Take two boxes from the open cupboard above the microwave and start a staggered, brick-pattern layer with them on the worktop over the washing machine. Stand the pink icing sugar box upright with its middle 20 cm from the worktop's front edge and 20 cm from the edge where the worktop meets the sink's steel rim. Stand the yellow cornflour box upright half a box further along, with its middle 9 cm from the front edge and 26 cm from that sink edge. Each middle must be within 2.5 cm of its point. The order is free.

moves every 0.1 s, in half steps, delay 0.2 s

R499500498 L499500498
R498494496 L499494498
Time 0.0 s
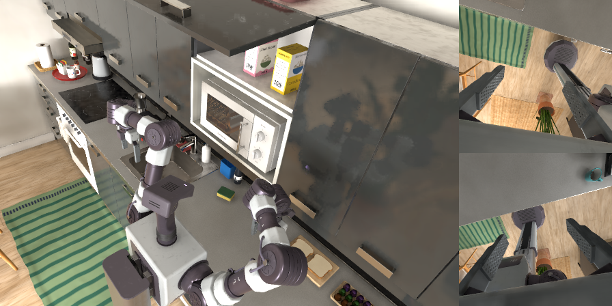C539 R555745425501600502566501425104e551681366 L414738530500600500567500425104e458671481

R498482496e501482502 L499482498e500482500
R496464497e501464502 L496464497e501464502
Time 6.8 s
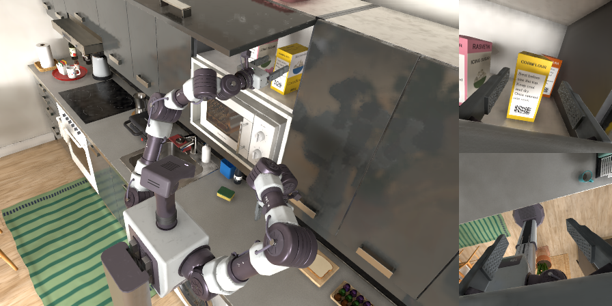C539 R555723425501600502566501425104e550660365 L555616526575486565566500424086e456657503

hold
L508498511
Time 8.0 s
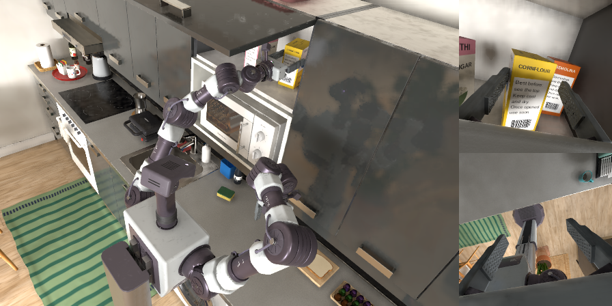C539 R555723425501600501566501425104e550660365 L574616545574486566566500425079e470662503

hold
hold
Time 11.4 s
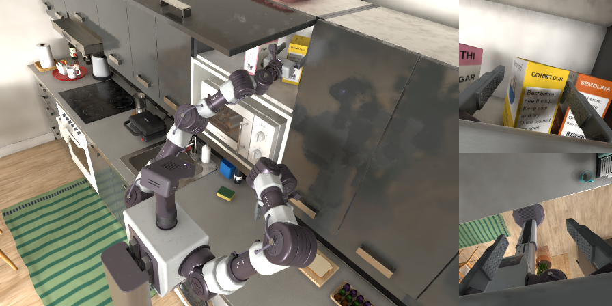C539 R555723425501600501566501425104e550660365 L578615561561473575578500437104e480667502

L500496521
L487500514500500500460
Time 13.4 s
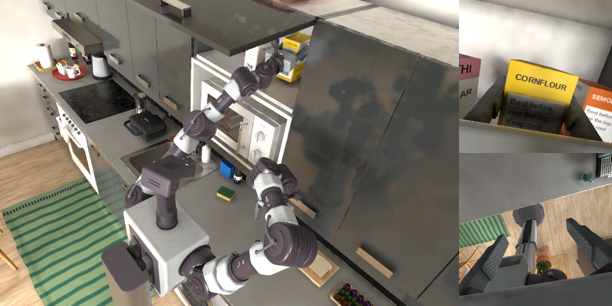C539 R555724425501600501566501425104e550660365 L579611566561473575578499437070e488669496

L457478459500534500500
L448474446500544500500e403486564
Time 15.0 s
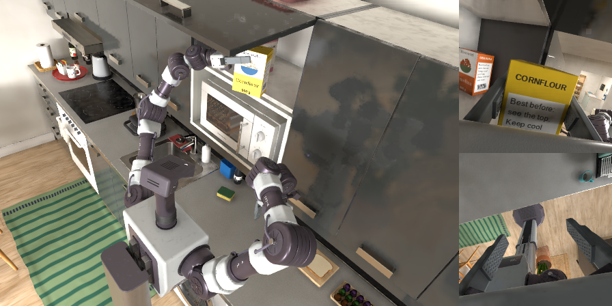C539 R555723426501600501566501425104e550660365 L530611518584472452450498413070e436686538

L414596456502556499500
L421622468504550498500
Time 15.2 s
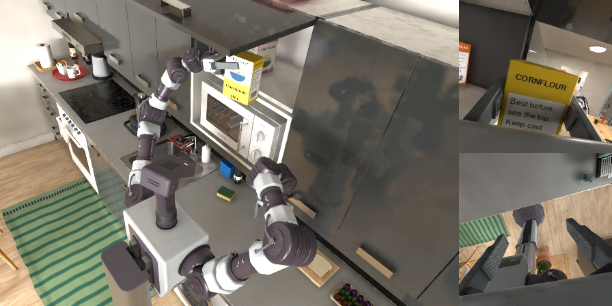C539 R555723426501600501566501425104e550660365 L522618513573473437434498425070e435694542

L430640481503542496500e477634542
L440658494503534496500
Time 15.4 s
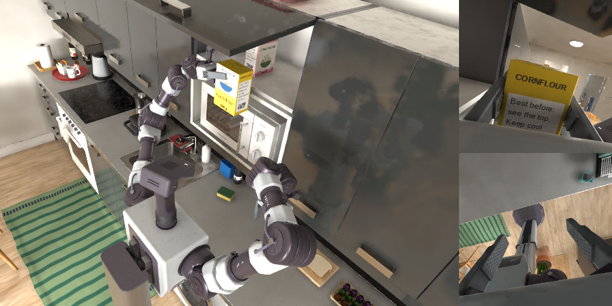C539 R555723426501600501566501425104e550660365 L514629510561473425422498437070e434705547

L445670500502524499500
L450676504503518501500
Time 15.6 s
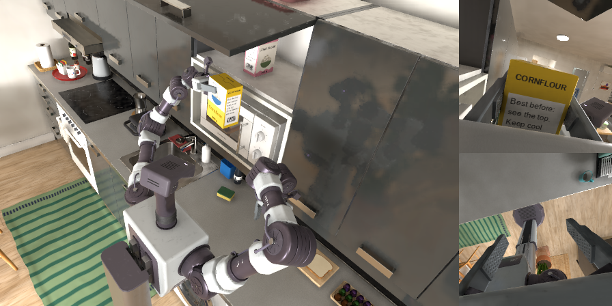C539 R555723426501600501566501425104e550660365 L508644510552473419415499447070e430719551

L455678506503512501500e417610490
L464676506504508500500e419586481
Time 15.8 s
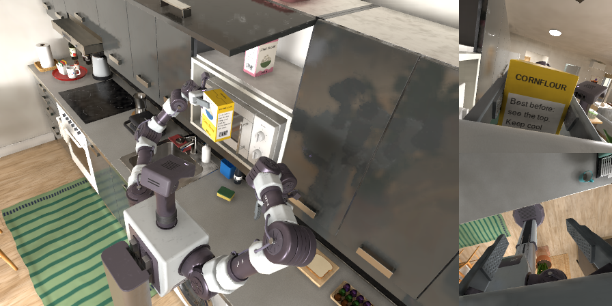C539 R555723426501600501566501425104e550660365 L503662511547474416413499452070e423731551

L473672505504506500500e423564476
L481670508507504501500e432546476
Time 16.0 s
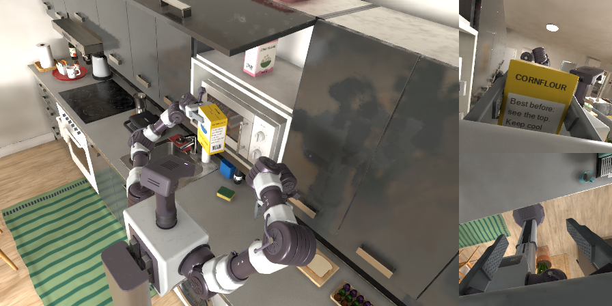C539 R554723426501600501566501425104e550660365 L499679512545475414411500454070e414740549

L484668513507502501500e441530475
L484672516507500501500e444520476
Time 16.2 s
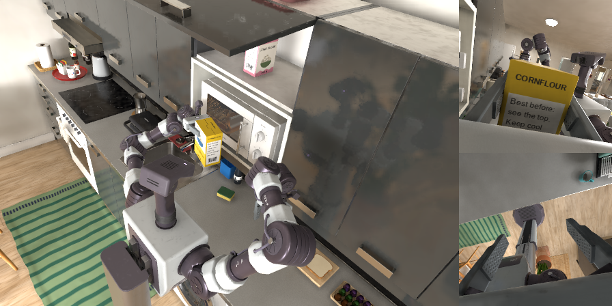C539 R554723426501600501566501425104e550660365 L497696513544477413411501455070e407744547

L480674518506498503500e455508477
L474672519e463508482
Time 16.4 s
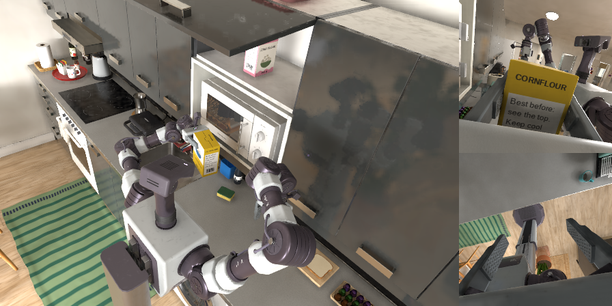C539 R555723426501600501566501425104e551660365 L496713515544480412411502455070e401746544

L465670519504496503500
L462664518502494499500
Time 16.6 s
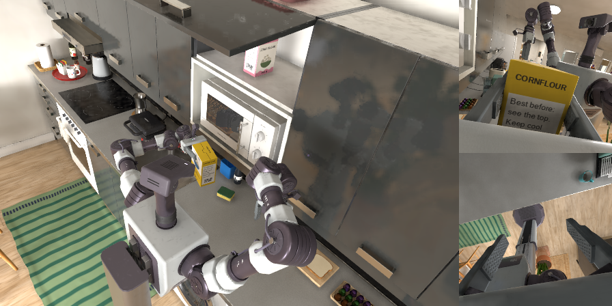C539 R555723426501600501566501425104e551660365 L494730518545482412411502454070e397746542

L462662518499492498500
L463662520496490497500
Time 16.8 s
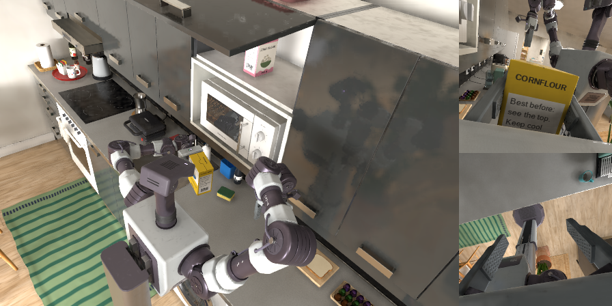C539 R554723426501600501566500425104e551660365 L490747520547483413412502452070e394747540

L462662518494488497500
L460660519494486497500
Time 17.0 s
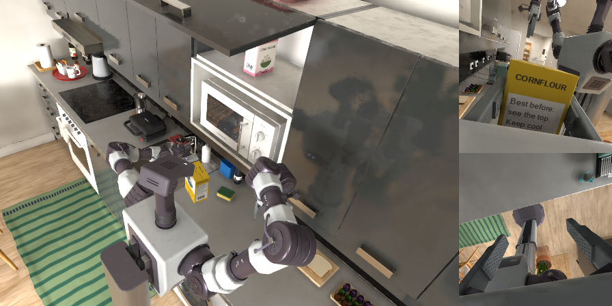C539 R554723426501600501566501425104e551660365 L486763523550482415414503449070e393749539

L460658522491486496500
L460656527491484496500e526622468
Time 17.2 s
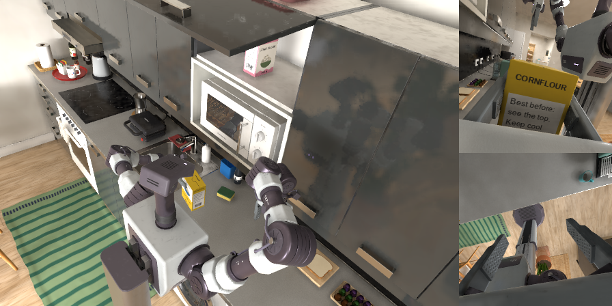C539 R555723426501600501566501425104e551660365 L483775524553480417416503446070e394752539

L464656526489480497500e531636456
L472650520489480497500e540630453
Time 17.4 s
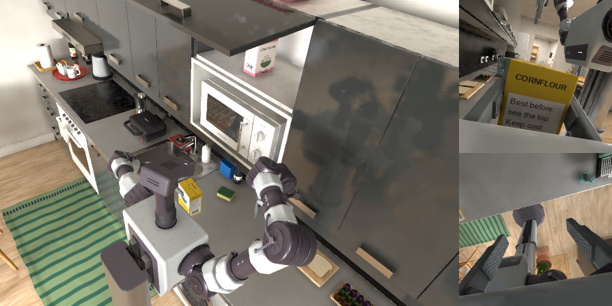C539 R555723426501600501566501425104e551660365 L478795529557477421420502441070e396765536

L482638510492482498500e556618456
L494612501495490498500e569596464
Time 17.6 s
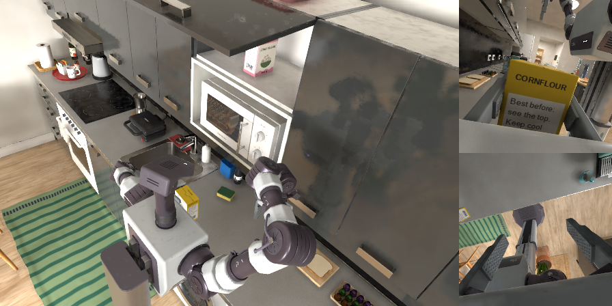C539 R554723426501600501566501425104e551660365 L474811531563475426424501435070e400778532

L502582495e570572473
L505554493e563552482
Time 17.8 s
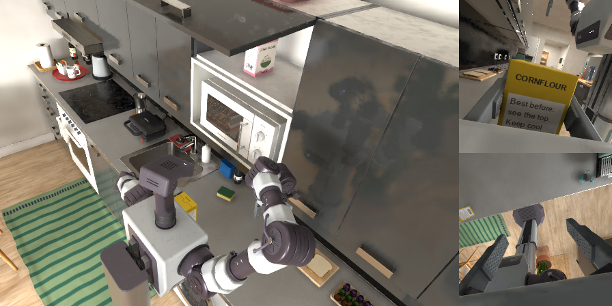C539 R554723426501600501566501425104e551660365 L473823532566474429427500432070e405787528

L507536492e550538487
L505520493e538524491
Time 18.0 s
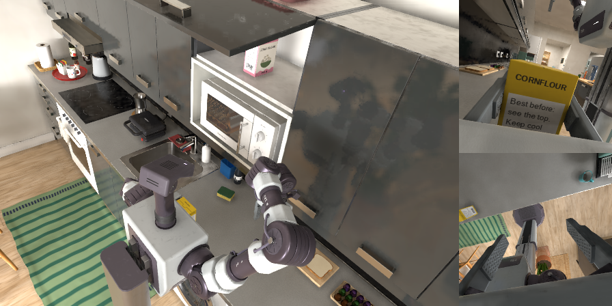C539 R555723426501600501566501425104e551660365 L473830532566474430427500432070e411793526

Le522514495
L503504494502498499500
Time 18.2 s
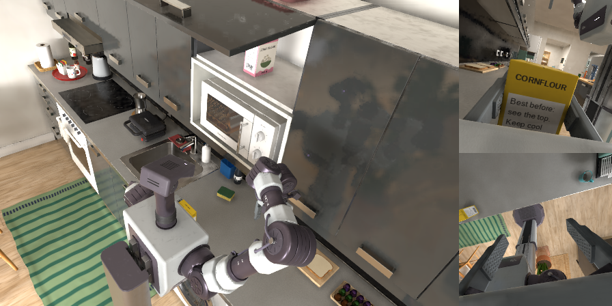C539 R555723426501600501566501425104e551660365 L473832532565472430427499432070e415795525

hold
hold
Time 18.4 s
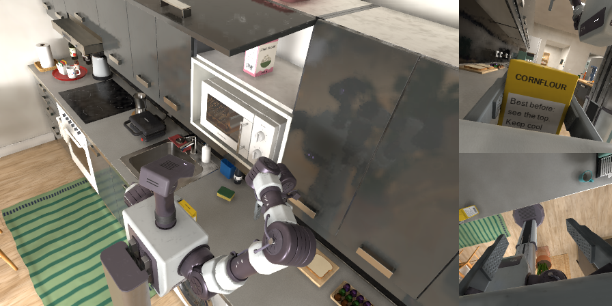C539 R554723425501600501566501425104e551660365 L473832532565472430427500432070e416795525

L503508494500498500516
hold
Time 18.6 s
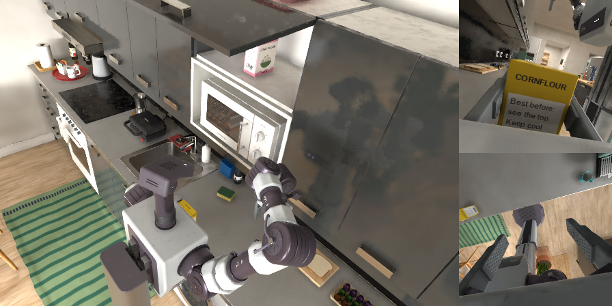C539 R554723425501600501566501425104e551660365 L473832532566472430427499432070e416795525

hold
hold
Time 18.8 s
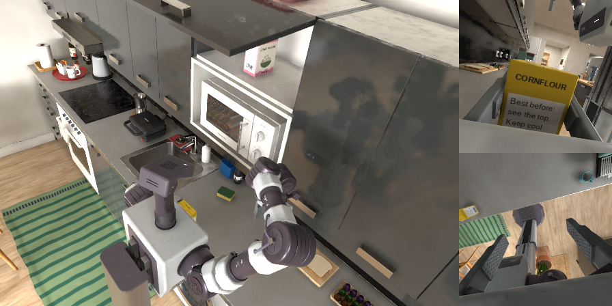C539 R555724425501600501566501425104e551660366 L473833532566472430427499432075e416796525

hold
hold
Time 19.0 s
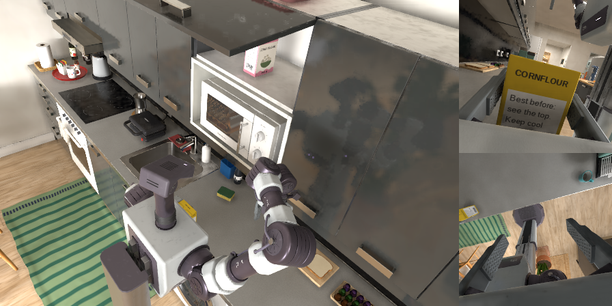C539 R555723425501600501566501425104e551660366 L473833532566473430427499431086e416796525

L499494498
L498480501
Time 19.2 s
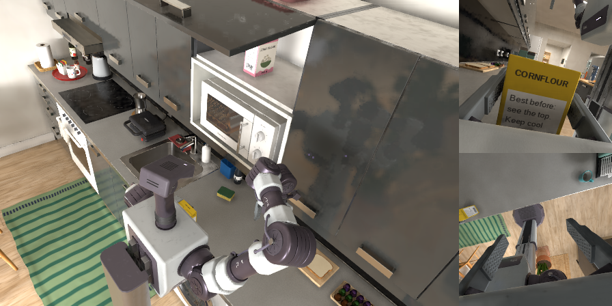C539 R555723425501600501566501425104e551660366 L473833532566473430427499431086e416796525

L496456505
L491422509500502500500
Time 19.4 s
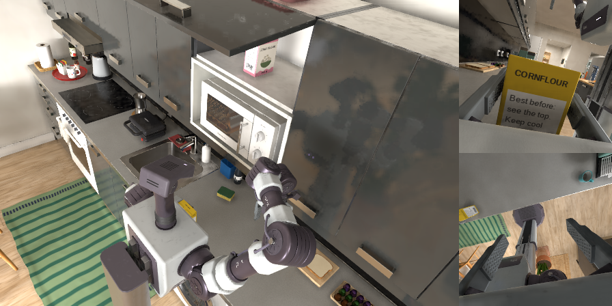C539 R555723426501600501566501425104e551660366 L473832532566472430427499431086e415795525

L488396511504502503500
L492384511506506506500
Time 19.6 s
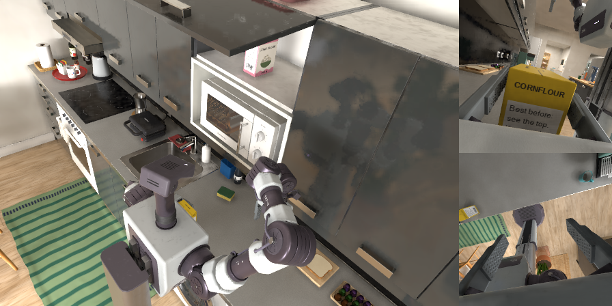C539 R555723426501600501566501425104e551660366 L473826533566472430427499432086e409791527

L503380510509512509500
L520370507512516514500
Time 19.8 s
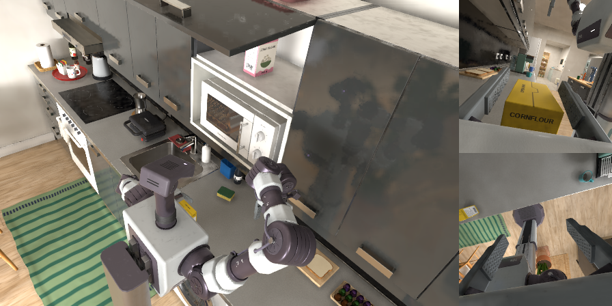C539 R554723426501600501566500425104e551660366 L472815534565475429426499433086e401781530

L531358506513516516500
L535348506513512516500
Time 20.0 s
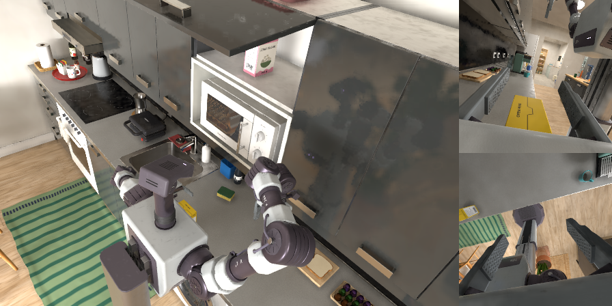C539 R554723425501600501566500425104e551660365 L473803535562480424423499437086e398771535

L531350506510510515500
L526352506507506512500
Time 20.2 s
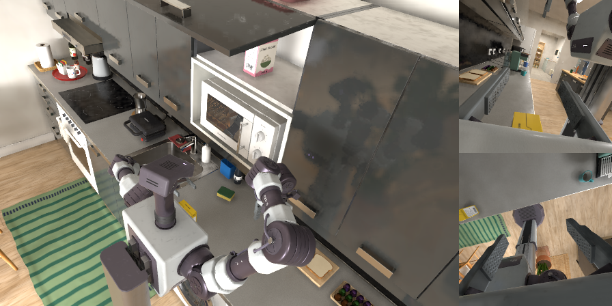C539 R555723426501600501566500425104e551660366 L477789536559487421420497440086e396758539

L525356504506504511500
L525354500505500509500
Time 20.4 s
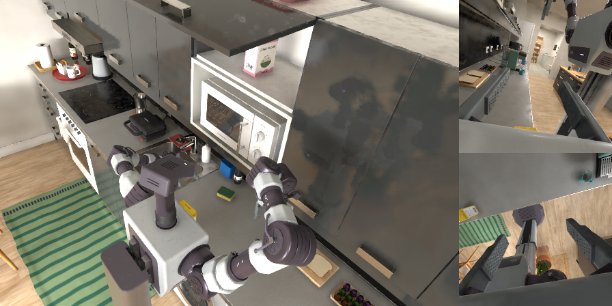C539 R555723426501600501566500425104e551660365 L480775537558492419419495442086e394749540

L527350499504498507500
L528348496504494507500
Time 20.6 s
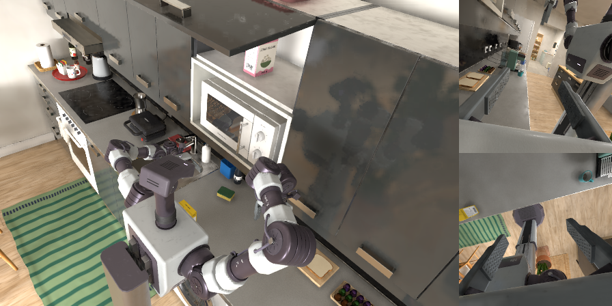C539 R554723426501600501566500425104e551660365 L482761538558495418418493443086e393742540

L529348495504490507500
L528350494507482508500
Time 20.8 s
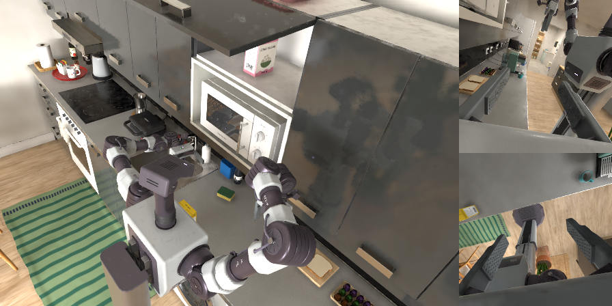C539 R554723426501600501566500425104e551660365 L485746538559497419419492441086e391738539

L527350492508476507500
L524348489508468507500
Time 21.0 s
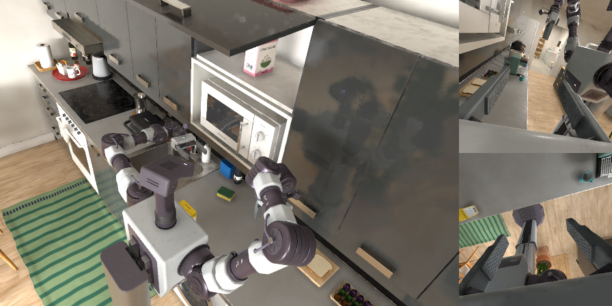C539 R555723426501600501566500425104e551660365 L488732538563500422423491437086e389735538

L522350486508464507500
L517352486510456506500
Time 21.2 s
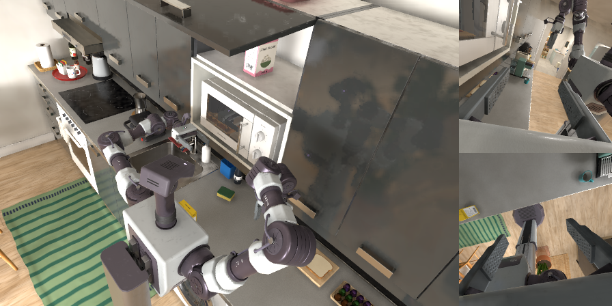C539 R555723426501600501566500425104e551660365 L490718537570504429429491430086e388732537

L515354490512452505500e501464497
L512356493511446503500
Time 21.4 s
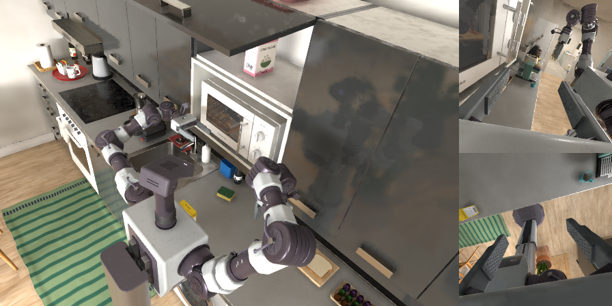C539 R554723426501600501566500425104e551660365 L492703536579508439440491421086e388729537

L512354498507442501500
L520348503507438496500
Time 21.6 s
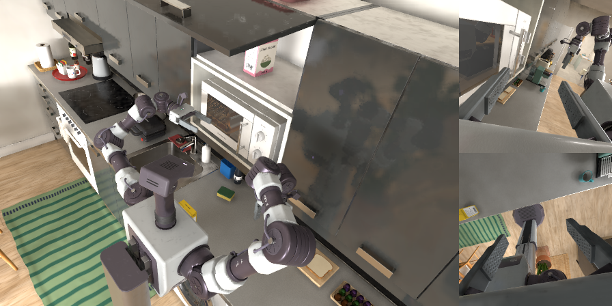C539 R554723426501600501566500425104e550660366 L494691536588511454454493411086e388726537

L527356508508438493500
L538360516507436492500e551394497
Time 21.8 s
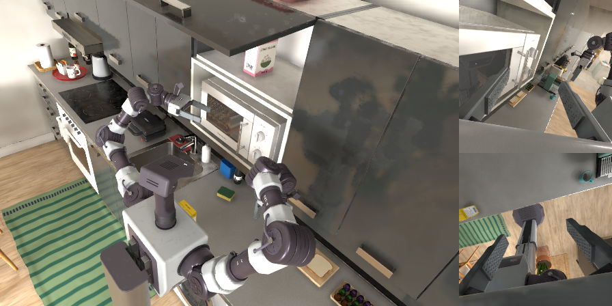C539 R554723426501600501566500425104e551660366 L495676536596512473473496404086e391719538

L547360524508436489500e560382488
L558364539507438487500e568378479
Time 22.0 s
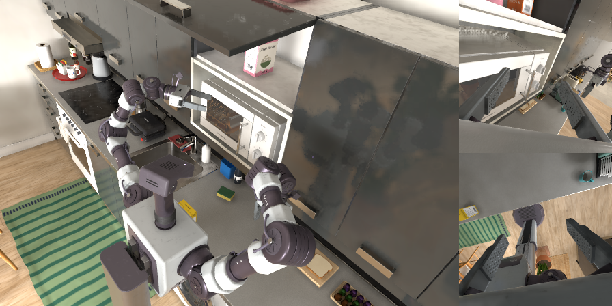C539 R554723426501600501566500425104e551660366 L498662538599510494494499400086e396709538

L567368552506440485500e581382474
L577378563507442483500e587392468
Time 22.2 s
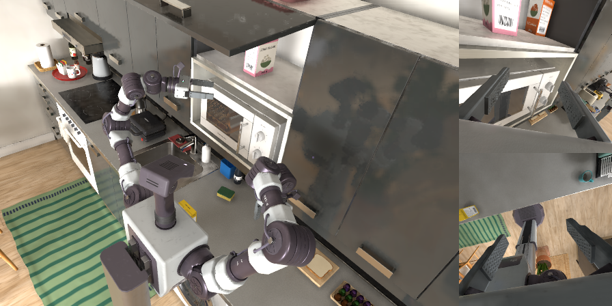C539 R555723426501600501566500425104e551660366 L502652541599507510510500400086e399703537

L586386565507444483500e598400462
L587400564507448483500e603412460
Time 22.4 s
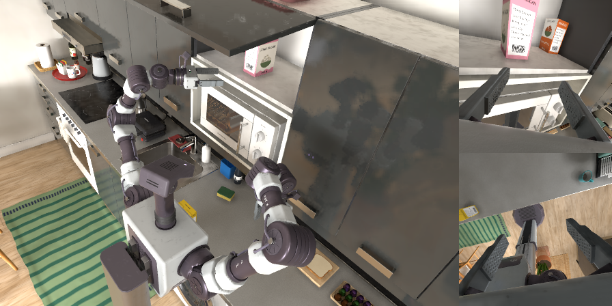C539 R555723425501600501566500425104e551660366 L508640546596502529529501404086e406691534

L583410557508452482500e603426460
L567430543507462485500
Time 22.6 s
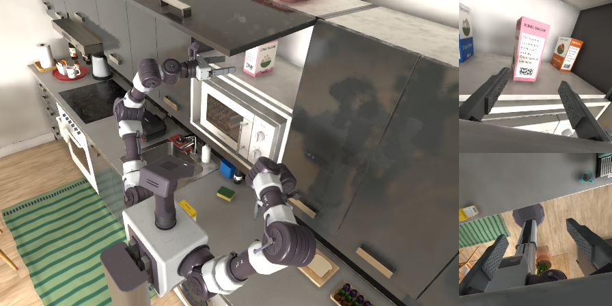C539 R555723426501600501566500425104e551660366 L516629553589496546546501411086e415681531

L545450528505472488500
L522472515
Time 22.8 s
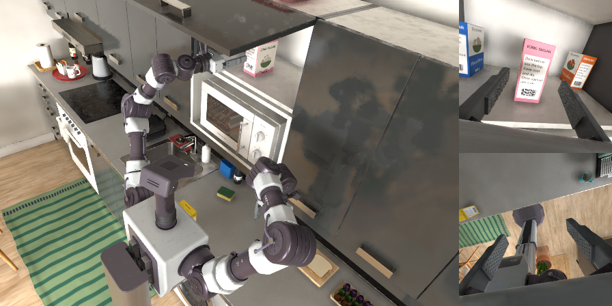C539 R555723425501600501566501425104e550660366 L526619560579489560561500421086e429671525

L507490508503494496500
hold
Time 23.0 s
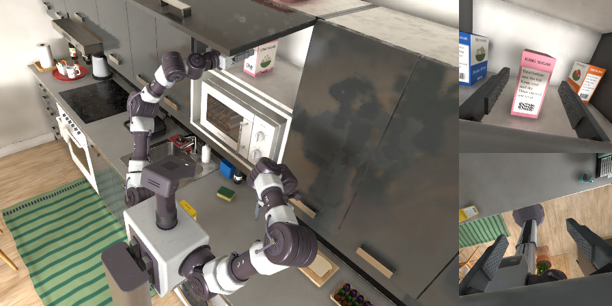C539 R555724425501600501566501425104e550660365 L529616561575487565566500424086e433669522

hold
hold
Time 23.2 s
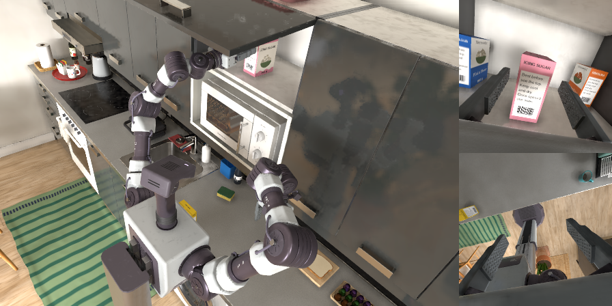C539 R555723425501600501566501425104e550660365 L529616562574486565566500425086e433669523

hold
hold
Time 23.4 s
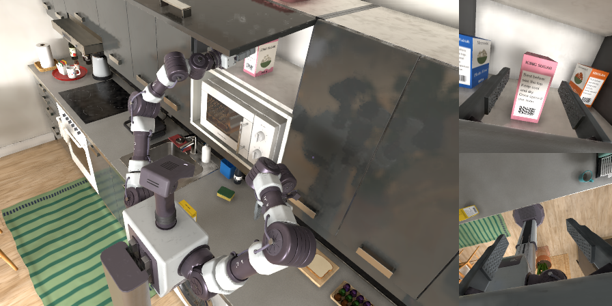C539 R554723425501600501566501425104e550660365 L528616562574486565566500425086e433669523

L503498494
L502498492
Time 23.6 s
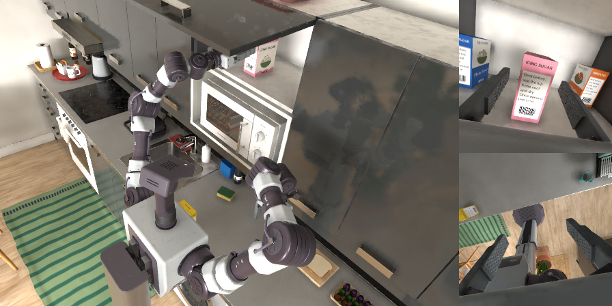C539 R555723425501600501566501425104e550660365 L529616562574486565566500425086e433669523

L501498493
hold
